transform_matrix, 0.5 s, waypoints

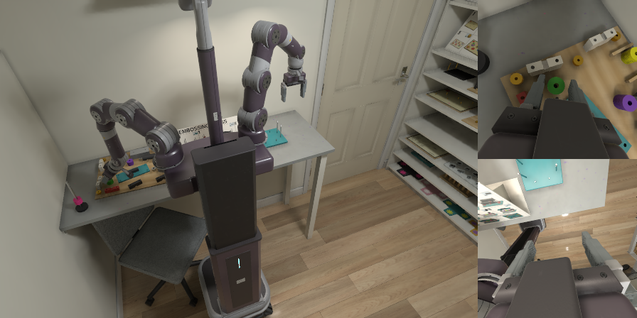R 231 -470 387, 0 0 -100, 0 -100 0, 94. L 398 521 48, 41 49 -77, 77 -64 1, 48. Base. Camera -912 182 1094, 73 -22 -65, -33 -94 -5
right matrix: 1.000 0.000 -0.002 0.231 0.000 -1.000 0.000 -0.470 -0.002 0.000 -1.000 0.387; gripper: 0.094
left matrix: 0.488 0.768 0.415 0.398 0.591 -0.641 0.491 0.521 0.643 0.005 -0.766 0.048; gripper: 0.048
base: 0.000 0.000 0.000

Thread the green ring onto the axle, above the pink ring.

right matrix: 1.000 0.000 -0.001 0.231 0.000 -1.000 0.000 -0.470 -0.001 0.000 -1.000 0.387
left matrix: 0.494 0.762 0.418 0.396 0.586 -0.647 0.487 0.520 0.642 0.005 -0.767 0.030
